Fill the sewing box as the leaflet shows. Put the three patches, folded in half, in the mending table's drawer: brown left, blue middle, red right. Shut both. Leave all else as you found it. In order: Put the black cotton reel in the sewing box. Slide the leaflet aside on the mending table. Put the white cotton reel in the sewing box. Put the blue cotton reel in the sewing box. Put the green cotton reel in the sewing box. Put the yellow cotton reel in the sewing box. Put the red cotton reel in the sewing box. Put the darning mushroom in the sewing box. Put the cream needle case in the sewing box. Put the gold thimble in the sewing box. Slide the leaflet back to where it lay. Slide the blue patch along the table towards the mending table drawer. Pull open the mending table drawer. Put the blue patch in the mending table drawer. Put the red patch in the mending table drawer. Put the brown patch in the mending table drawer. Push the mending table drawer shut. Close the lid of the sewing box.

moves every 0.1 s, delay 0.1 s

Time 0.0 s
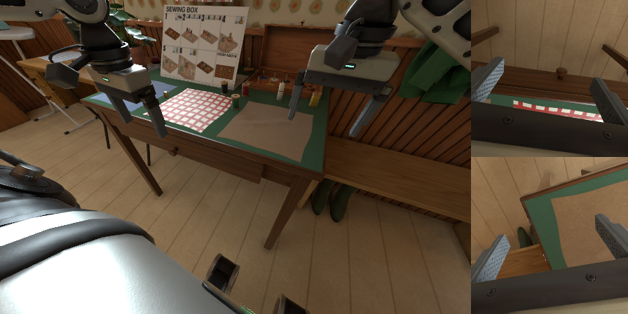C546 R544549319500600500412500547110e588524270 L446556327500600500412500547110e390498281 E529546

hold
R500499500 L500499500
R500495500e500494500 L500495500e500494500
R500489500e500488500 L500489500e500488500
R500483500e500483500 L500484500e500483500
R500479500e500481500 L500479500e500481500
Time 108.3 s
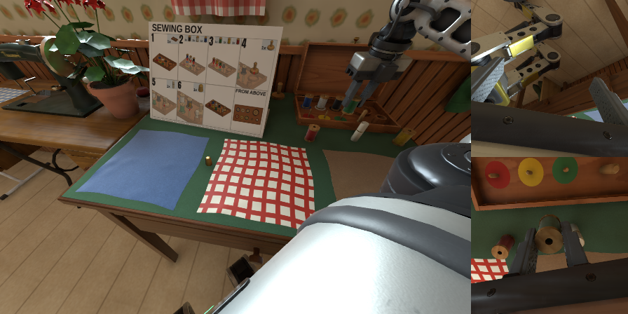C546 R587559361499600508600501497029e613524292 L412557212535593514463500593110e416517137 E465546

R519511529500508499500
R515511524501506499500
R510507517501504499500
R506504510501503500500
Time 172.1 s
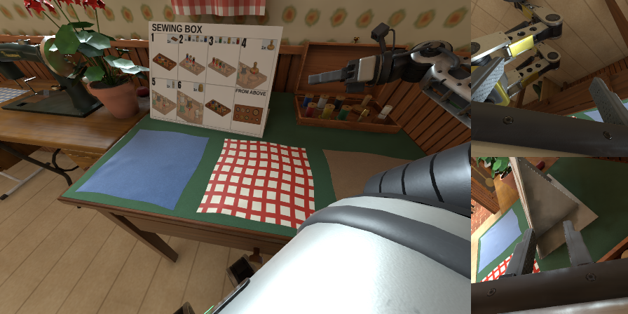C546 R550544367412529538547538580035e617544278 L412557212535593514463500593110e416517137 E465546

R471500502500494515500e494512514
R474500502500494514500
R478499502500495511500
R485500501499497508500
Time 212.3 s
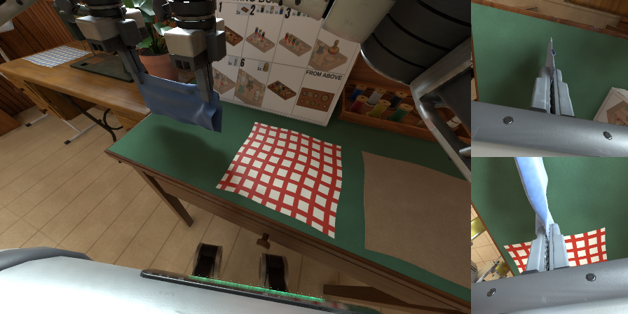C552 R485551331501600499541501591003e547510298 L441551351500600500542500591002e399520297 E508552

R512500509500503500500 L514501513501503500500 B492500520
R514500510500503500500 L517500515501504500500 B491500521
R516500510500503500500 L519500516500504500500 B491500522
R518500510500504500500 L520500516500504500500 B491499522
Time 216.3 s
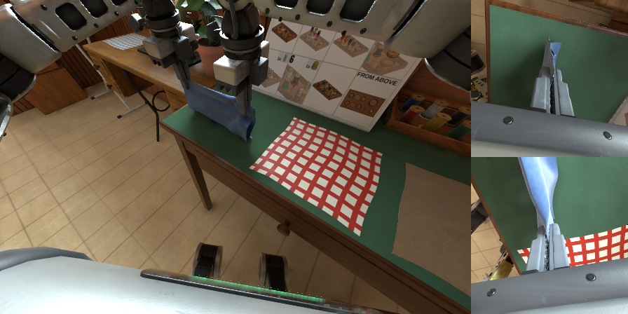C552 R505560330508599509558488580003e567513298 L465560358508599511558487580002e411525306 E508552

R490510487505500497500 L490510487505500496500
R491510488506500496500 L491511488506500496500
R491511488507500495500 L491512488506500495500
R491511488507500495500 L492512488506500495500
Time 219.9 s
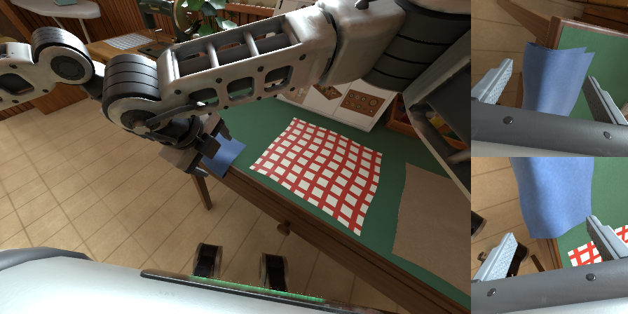C552 R489573308525591533553459574090e545513298 L449573336525591534553458574090e378533272 E508552

R500486500487500509500 L500486500487500510500
R500487500487500510500 L500487500487500510500
R500487500487500510500 L500487500487500510500
R501487500488500509500 L500488499488500509500
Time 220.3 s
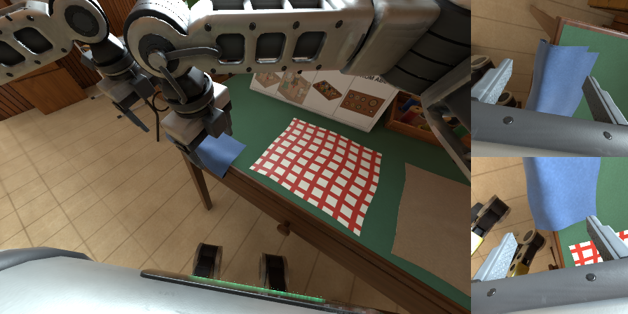C552 R489567308511599513557483580090e554515299 L449567336510598515558482580090e386530285 E508552

R501489500490500507500 L500489500490500507500
R500493501493500505500 L500492500493500505500
R499496500496500503500 L499496500496500503500
R500498500498500501500 L499499500498500502500
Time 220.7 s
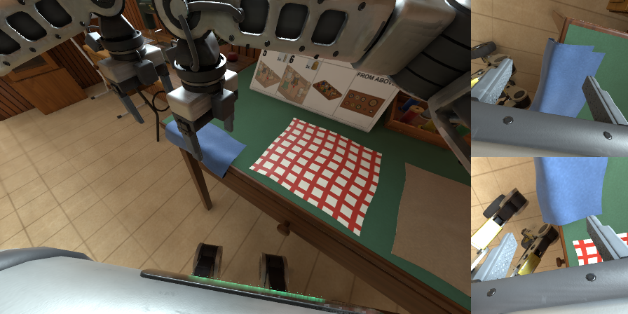C552 R489563308501600500558499581090e559517300 L449563336501600501559499581090e393528293 E508552

hold
L500500500
hold
hold
B499500496
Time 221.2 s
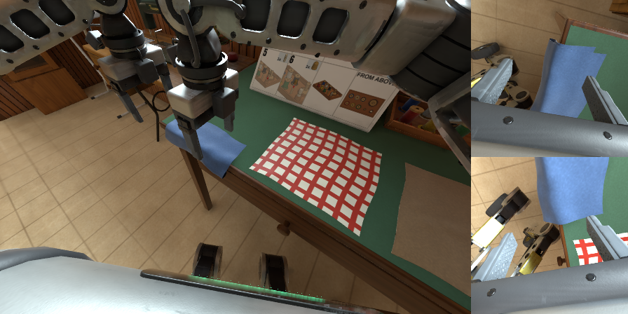C552 R489563308501600499558501581090e560517300 L449563336500600500559500581090e394528294 E508552

B496500486
B492500473
L501500500 B488500460
R501500500 L502500500 B485501449
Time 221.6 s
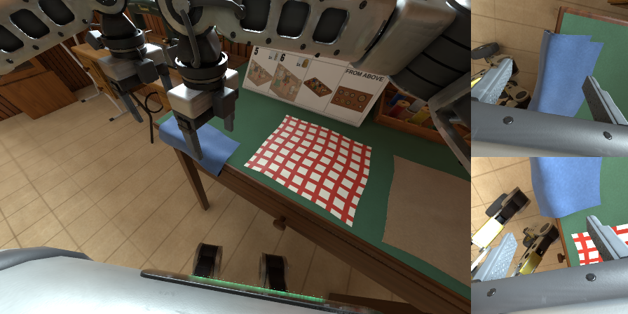C552 R489563308501600499558500581090e559517301 L449563336500600500559500581090e393528293 E508552

B483501440
B481501433
B479501428
B479502426
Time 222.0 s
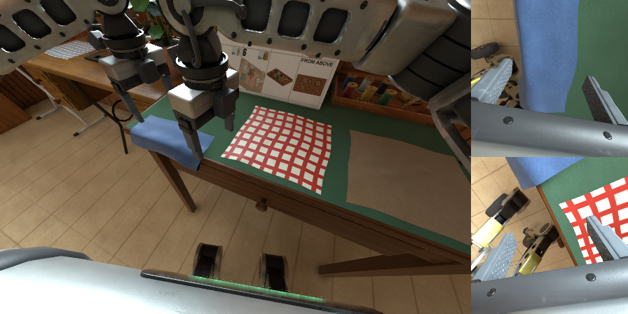C552 R489563308501600499558500581090e558517302 L449563336500600500559500581090e392528292 E508552

B479502426
R500500500 B480501429
B481501435
B483501443
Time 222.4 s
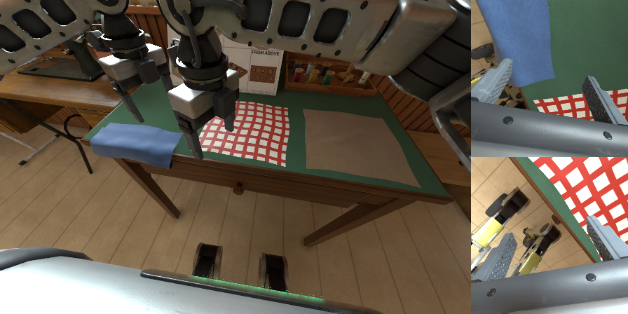C552 R489563308500600499558501581090e560517300 L449563336500600500559500581090e394528294 E508552

B486501453
B490500464
B494500477
R499500500 L499500500 B497500490
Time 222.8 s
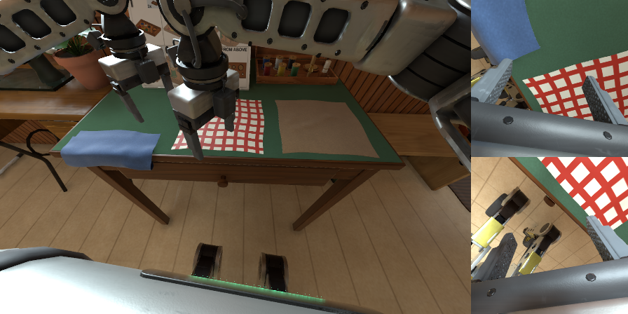C552 R489563308500600499558501581090e560517300 L449563336499600500559500581090e394528294 E508552

B495500501
R499500500 B486500507
B474500510
B462500513
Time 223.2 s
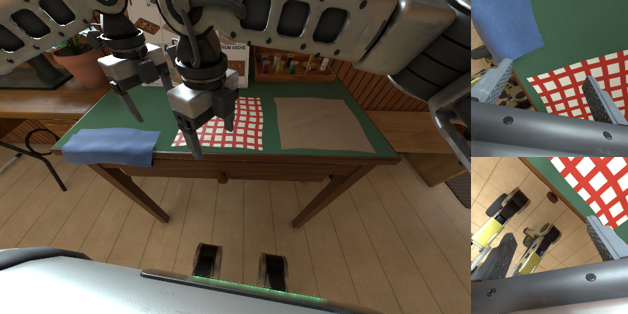C552 R489563308501600499558501581090e560517299 L449563336500600500559500581090e394528294 E508552

B453499517
B446499520
L499500499 B440499523
B436499524
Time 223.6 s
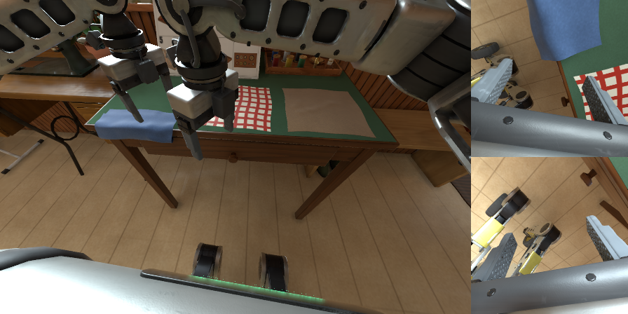C552 R489563308501600499558501581090e560517300 L449563336500600500559500581090e394528294 E508552

B435498524
R500500500 B436498524
B439498524
B443499522
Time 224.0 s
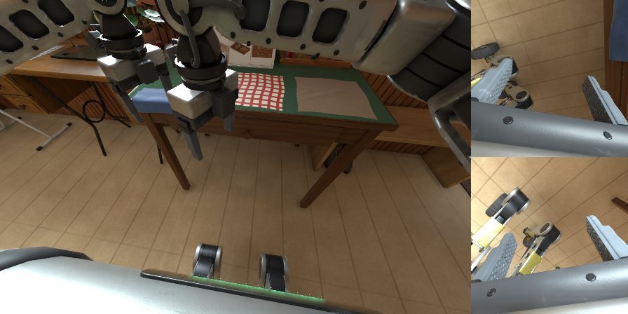C552 R489563308501600499558500581090e560517300 L449563336500600500559500581090e394528294 E508552

B449499519
B457500516
L501500501 B467500513
B478500509
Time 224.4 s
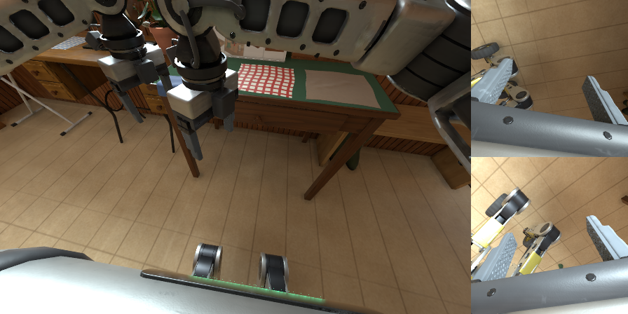C552 R489563308501600499558500581090e560517302 L449563336500600500559500581090e394528296 E508552

B489500504
hold
hold
hold
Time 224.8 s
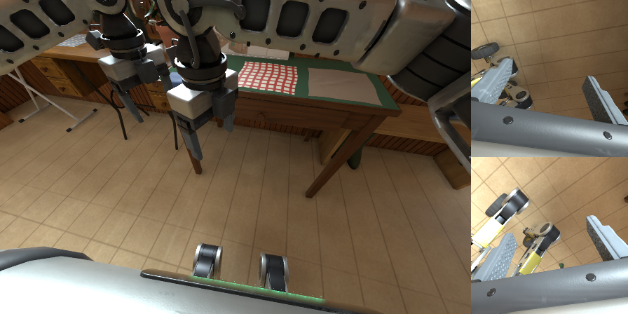C552 R489563308501600499558500581090e560517300 L449563336500600500559500581090e394528294 E508552

hold
hold
R502502503501502500500
R504504507503504499503
R507507514505507498500
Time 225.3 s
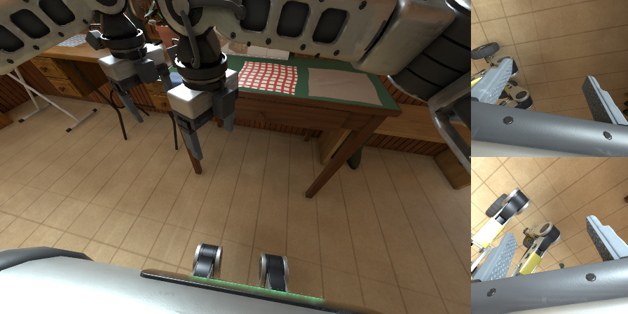C552 R489563308501600500559500581090e560517300 L449563336500600500559500581090e394528294 E508552

R510509520506509497492
R514511524507511497500
R515513527508513497497
R515514529509514497500
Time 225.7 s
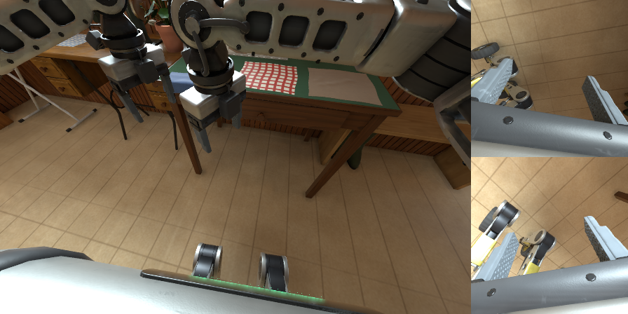C552 R493567316505600508569491572085e562517300 L449563336500600500559500581090e394528294 E508552

R515515529510514498500
R515514528510513499500
R516513528510513499495
R516513528511513500500
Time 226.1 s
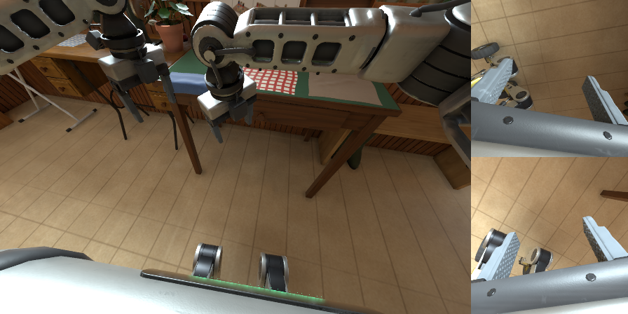C552 R501574331512597522583479551077e564519300 L449563336500600500559500581090e394528294 E508552

R515513528512513501497
R514513528512513502500
R514514528511512502497
R515514528511512503500
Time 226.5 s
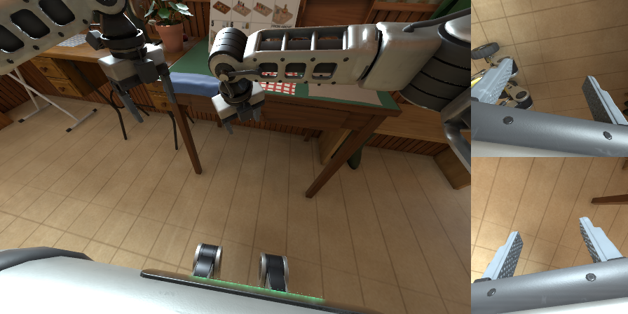C552 R507579342515593534591473532074e566521300 L449563336500600500559500581090e394528294 E508552

R515514527512512504500
R515513527513512505500
R514513528513511506495
R514513529512510506500
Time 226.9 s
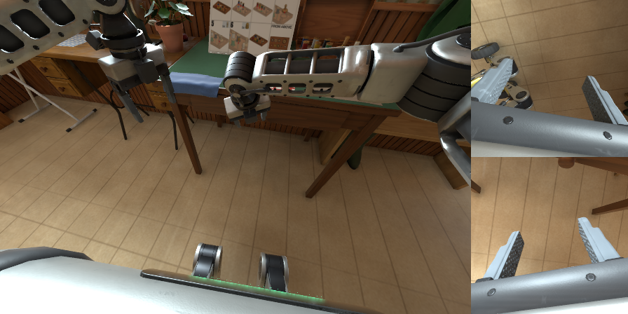C552 R513585354517587547596475510071e569525300 L449563336500600500559500581090e394528294 E508552

R515512529512510507497
R515512527512510508500
R515512526512510508500
R513511524511509508500
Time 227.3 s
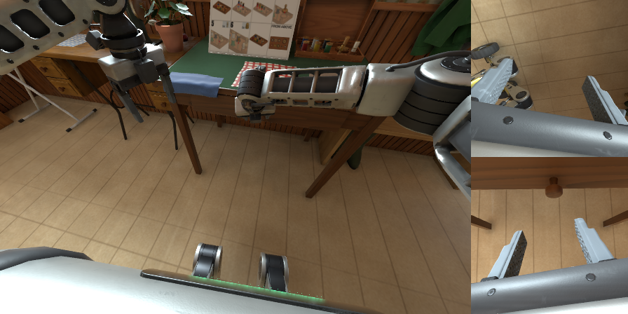C552 R520591367517579559599486491063e571531299 L449563336500600500559500581090e394528294 E508552

R510509521510507507497
R507506515507504505500
R504504509504502503500
R502501504502501502500
